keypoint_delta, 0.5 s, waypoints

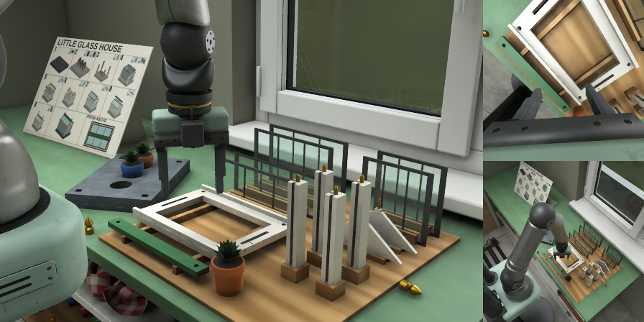R -78 308 791, 0 100 1, 98 0 17, 73. Camera 1209, 0 32 95, 100 0 0

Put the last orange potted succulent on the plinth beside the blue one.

R550506398504500476500499519
